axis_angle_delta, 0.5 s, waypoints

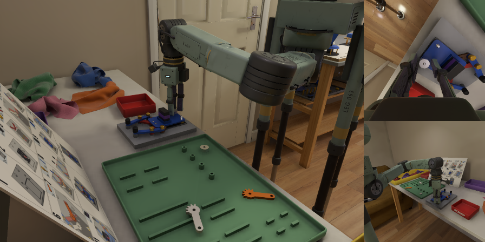R 482 -302 54, -1 0 -100, 96 29 -1, 33. Camera 1118 265 436, -68 -57 -45, -64 76 1

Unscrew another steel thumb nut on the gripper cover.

position: 0.0 0.0 0.0; rotation: 0.00 -0.01 -1.00 65.2
